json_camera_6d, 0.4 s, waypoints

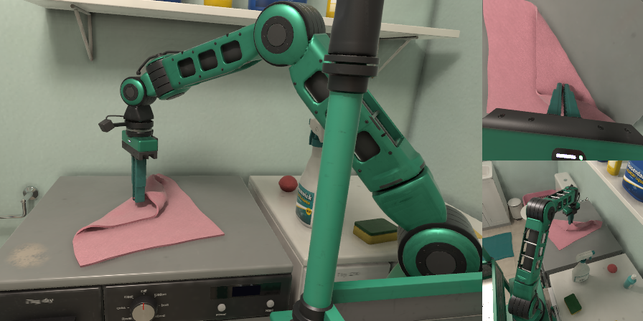R -269 94 941, -8 96 27, -57 -26 78, 6. Camera 1266, 7 -96 -28
{"arm": {"position": [-0.269, 0.094, 0.941], "rotation": [-0.816, 0.088, -0.571, -0.572, -0.265, 0.777], "gripper": 0.006}}

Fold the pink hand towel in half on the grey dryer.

{"arm": {"position": [-0.287, 0.052, 0.941], "rotation": [-0.864, -0.001, -0.503, -0.482, -0.282, 0.829], "gripper": 0.007}}
